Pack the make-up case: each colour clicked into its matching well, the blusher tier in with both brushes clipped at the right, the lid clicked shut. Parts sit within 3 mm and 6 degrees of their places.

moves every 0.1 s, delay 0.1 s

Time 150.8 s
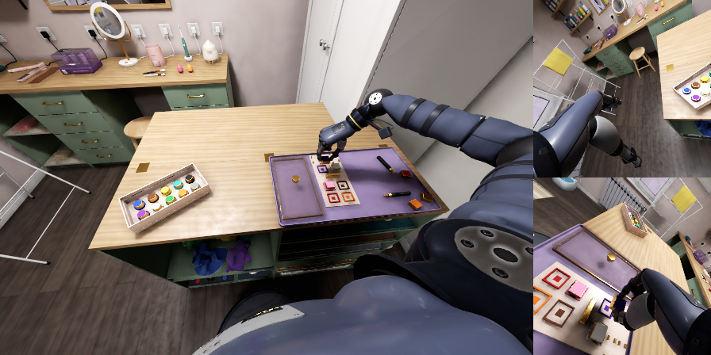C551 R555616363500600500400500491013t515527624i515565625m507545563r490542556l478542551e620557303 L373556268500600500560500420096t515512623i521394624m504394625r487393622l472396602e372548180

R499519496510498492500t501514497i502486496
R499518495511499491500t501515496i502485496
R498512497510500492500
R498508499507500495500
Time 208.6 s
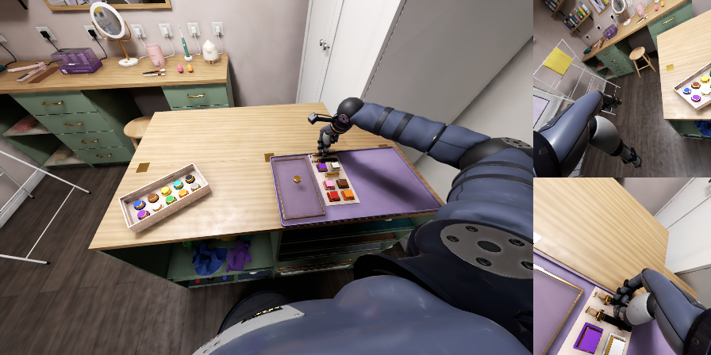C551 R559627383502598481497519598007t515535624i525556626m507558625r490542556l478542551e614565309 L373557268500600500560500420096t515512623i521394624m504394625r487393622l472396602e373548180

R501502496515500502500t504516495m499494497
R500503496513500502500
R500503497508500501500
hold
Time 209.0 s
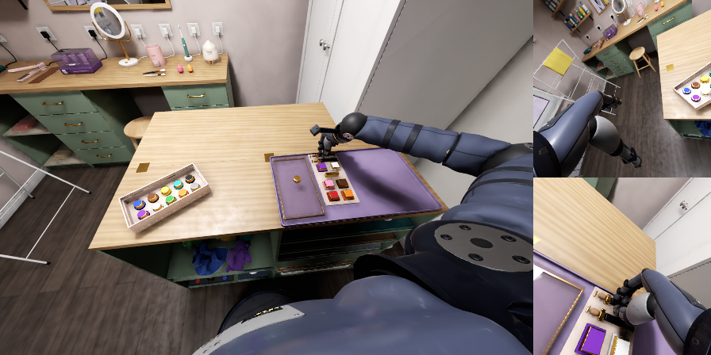C551 R559627382500600499497501600007t515535624i525556626m506557625r490542556l478542551e618564304 L373556268500600500560500420096t515512623i521394624m504394625r487393622l472396602e372548180

hold
Rt503513496i498493497m500496498
Rt501504499i499498499m500498499
Rt500499500i500501500m500501500
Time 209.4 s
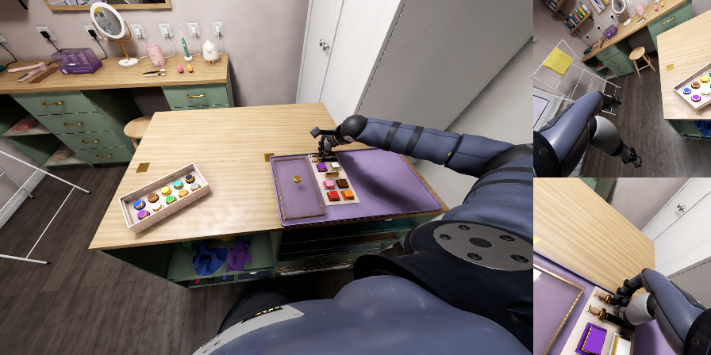C551 R559627382500600500497500600007t515534624i524556626m506558625r490542556l478542551e619563303 L373557268500600500560500420096t515512623i521394624m504394625r487393622l472396602e372548180

Rt500498500i500502500m500502500
Rt500497500i500504500m500504500
Rt500497499i500505500m500504500
Rt501497500m500504501
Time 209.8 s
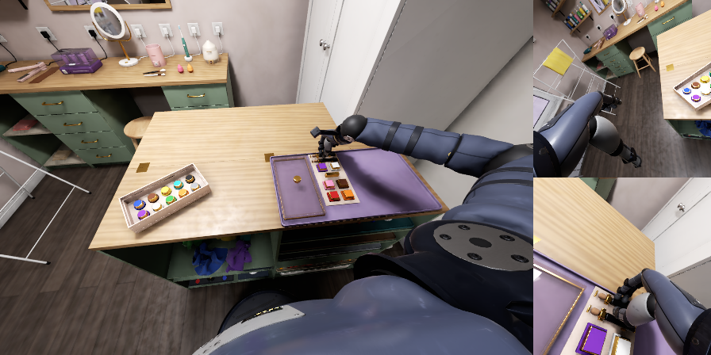C551 R559627382500600500497500600012t515531624i524557625m506560624r490542556l478542551e619563304 L373557268500600500560500420096t515512623i521394624m504394625r487393622l472396602e373548180

Ri501505501m500504501
Ri501505501m500504501
R500497501t500498500i501506502m500505501
R500493501
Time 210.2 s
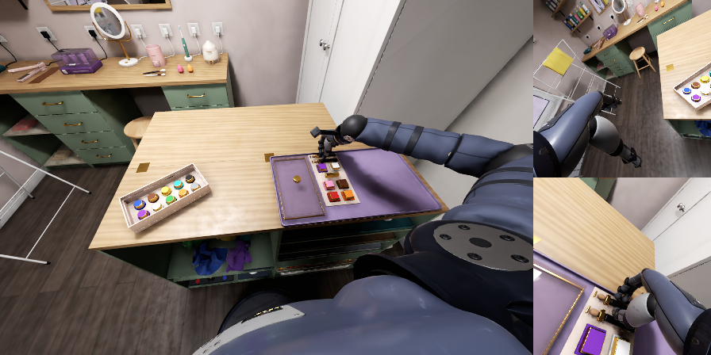C551 R559627382500600500497500600018t515529624i524560625m506563625r490542556l478542551e619563304 L373556268500600500560500420096t515512623i521394624m504394625r487393622l472396602e372548180

R500489501500498500500t499500500i501505502m500500501
R500486500500495500500t500502500i500503500m500498500r500499502l500499502
R500487499501488500500i499500499r500499504l500499503
R500491499501482501500t500502500i499499499r500497505l501497504
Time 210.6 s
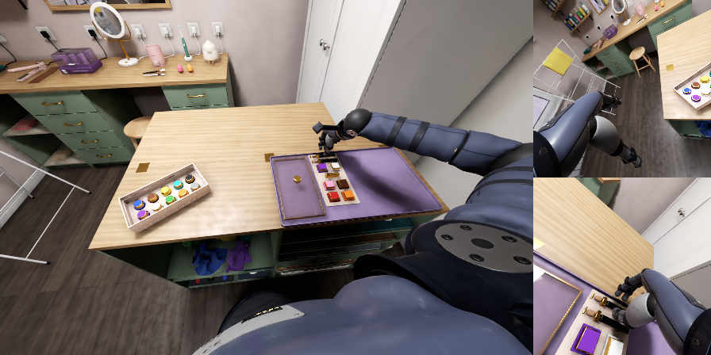C552 R559622382500600500491500600020t515529624i525565627m506563625r490542557l478541552e619562303 L373556268500600500560500420096t515512623i521394624m504394625r487393622l472396602e372548180

R500493499501479501500i499498499r500499506l501499505
R501493498501478500500
R501493497501478500500r500501503l500501503
R501493497501478501500r500500502l500500502
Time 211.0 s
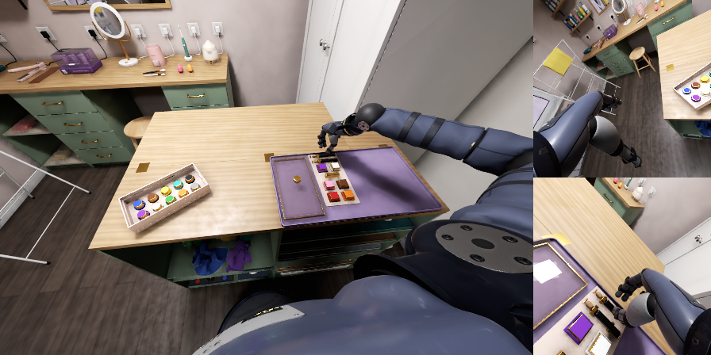C552 R559619381499600501457498590017t515531624i523563625m506563625r490541564l478540558e622558299 L373556268500600500560500420096t515512623i521394624m504394625r487393622l472396602e372548180

R500494496501478501500r500500502
R501494496501478501500
R501495495500478501500l501500501
R501496494500478500500
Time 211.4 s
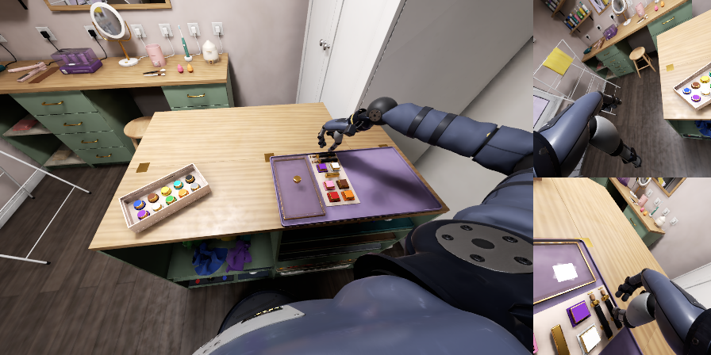C551 R559616379497600502430497571017t515531624i523563625m506563625r490540566l479539559e623557298 L373556268500600500560500420096t515512623i521394624m504394625r487393622l472396602e372548180

R500496494501477500500
R500496494501477501500
R501497493500478501500
R501498493500478501500
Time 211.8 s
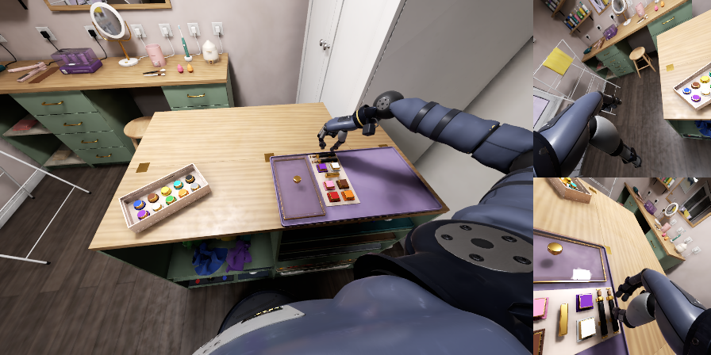C551 R559615377496600502412495548017t515531624i523563625m506563625r490541566l479539560e623558298 L373556268500600500560500420096t515512623i521394624m504394625r487393622l472396602e372548180

R501498493500478501500e495502508
R501499493500478501500e494502509
R500498494500478501500e493505509
R500499493500478501500i500501500m500501500e492505511
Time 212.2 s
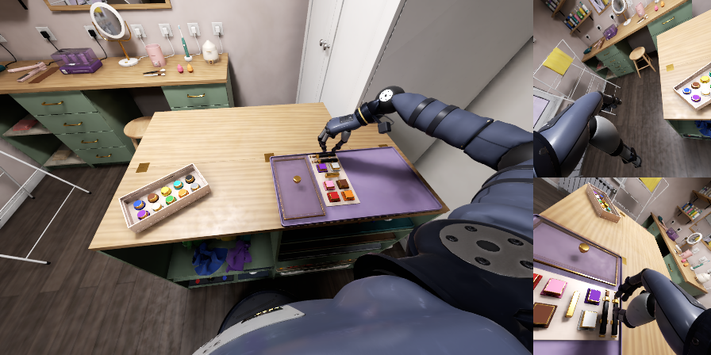C551 R559614373494600500401494512017t515531624i523563625m506563625r490541566l479539560e620560303 L373556268500600500560500420096t515512623i521394624m504394625r487393622l472396602e372548180

R501500493500478500500
R501499493500478500500
R501499493500478501500
R501499493500478501500
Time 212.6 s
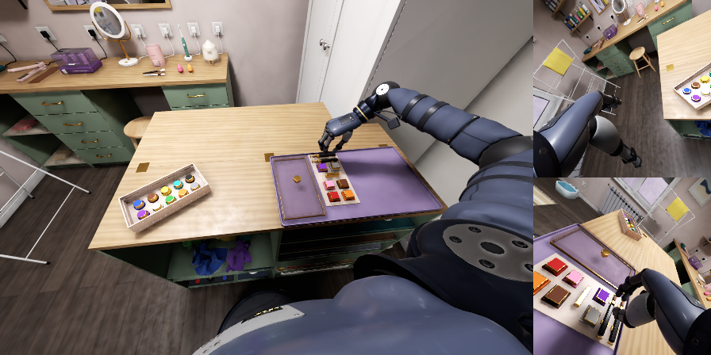C552 R560613370493600499403492479018t515531624i523564625m506564625r490541566l479539560e616562307 L373556268500600500560500420096t515512623i521394624m504394625r487393622l472396602e372548180

R500500493499478501500
R500501494499478500500
R500501494499478500500
R501500493500478500500t500499500
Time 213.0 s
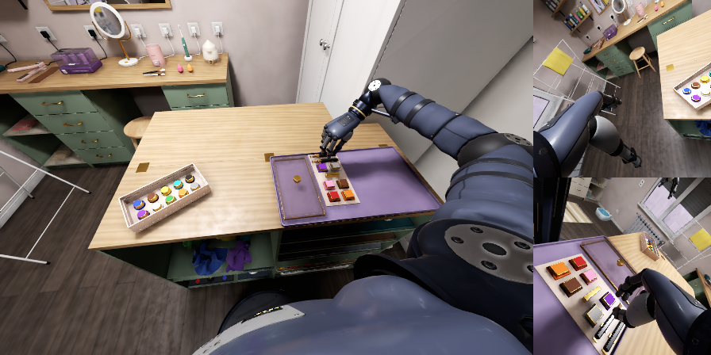C552 R560613367492600496413491451018t515531624i523564625m506564625r490541566l479539560e612564312 L373556268500600500560500420096t515512623i521394624m504394625r487393622l472396602e372548180

R501500493500478500500
R500500493499478501500
R500500493499479500500
R500500493499479500500
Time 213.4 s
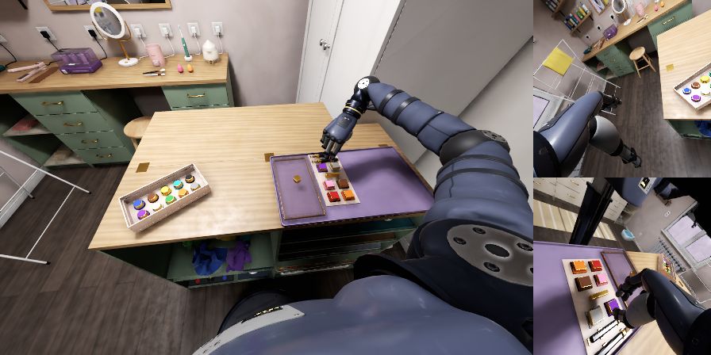C552 R560613364493600493437490423019t515530624i523564625m506564625r490541566l479539560e605566317 L373556268500600500560500420096t515512623i521394624m504394625r487393622l472396602e372548180

R500501493499478500500
R501501493499478500500e489497510
R500501493499478500500e491490509
R500501493499478500500e493482508
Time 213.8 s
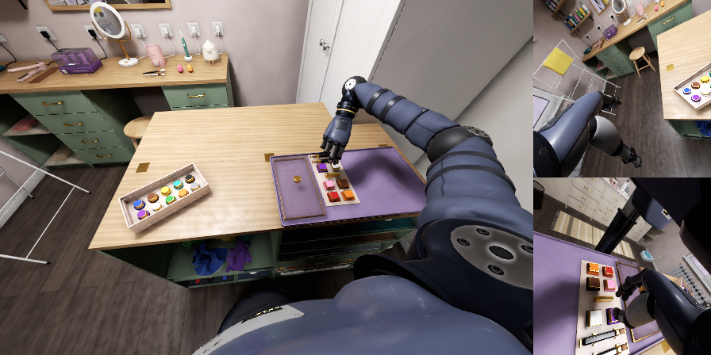C552 R561614361495599490462489408019t515530624i523564625m506564625r490541566l479539560e602566320 L373556268500600500560500420096t515512623i521394624m504394625r487393622l472396602e372548180

R500501493499478500500e492478510
R500501493499478500500e493480507
R500502493499479500500e493482506
R501503493499480500500e493484506
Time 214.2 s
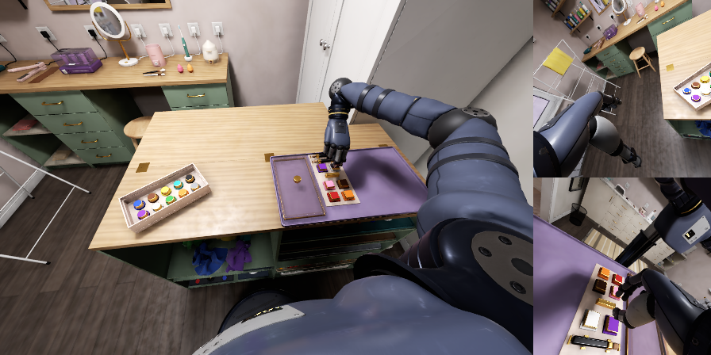C552 R561615358499599488495488401019t515530624i523564625m506564625r490541566l479539560e599558324 L373557268500600500560500420096t515512623i521394624m504394625r487393622l472396602e373548180

R501505494499487500500e497492502
R500506494
R500504496
hold
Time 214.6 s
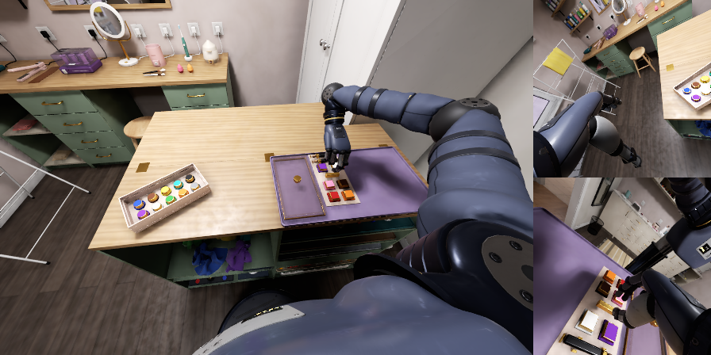C552 R561617355501599487510487401019t515530624i523564625m506564625r490541566l479539560e598554325 L373556268500600500560500420096t515512623i521394624m504394625r487393622l472396602e372548180

hold
hold
R501506500
R503512500500499500500
R503516500
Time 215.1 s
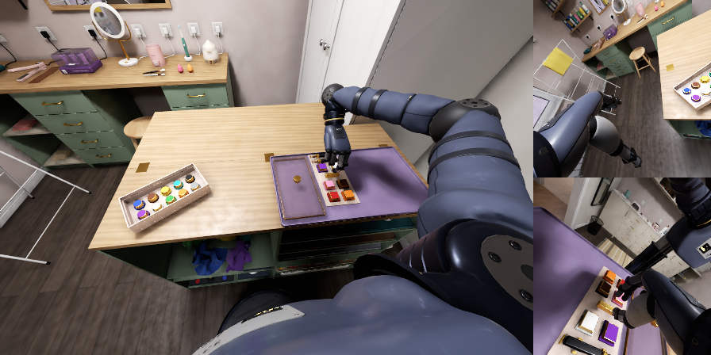C551 R561618355501599487510487401019t515530624i523564625m506564625r490541566l479539560e598555325 L373556268500600500560500420096t515512623i521394624m504394625r487393622l472396602e373548180

R502517500
R501515499
R500511500t500501500
R500507500t500505499i500498500m500498500r500500499l500500499
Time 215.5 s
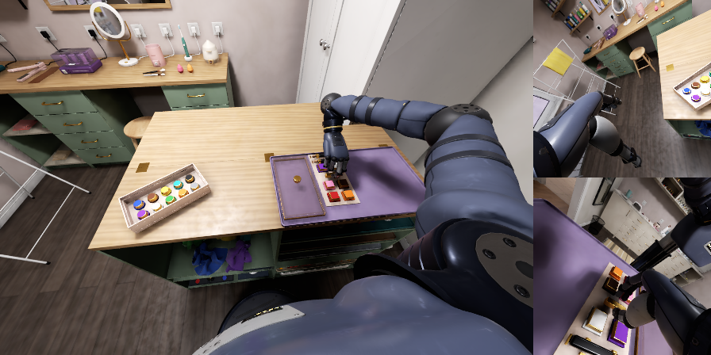C552 R562625355501599487511487401019t515530624i523564625m506564625r490541566l479539560e597558325 L373556268500600500560500420096t515512623i521394624m504394625r487393622l472396602e372548180

R500505500t500503500i500497500m500497500r500499500l500499500
R500503500t500503500i500499500m500499500l500499500
R500502500t501508498i500496499m500497499r500500498l500500499
R500502500t500502500i500498500m500499500r500501500l500501500
